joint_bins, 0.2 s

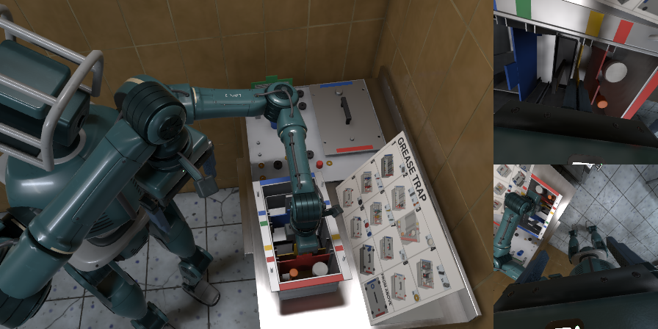R joints 133 3 -79 67 -52 115 -103, 350 28 563, 0 0 -100, 0 -100 0, 110. L joints 72 48 -81 98 78 -87 93, 468 227 122, -1 0 -100, 68 -74 0, 2. Torso joints 492. Base. Camera 657 -166 1144, -37 42 -83, 82 57 -7

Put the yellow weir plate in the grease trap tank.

128 128 128 128 128 128 128 255 129 128 128 129 128 127 129 1 128 128 128 128
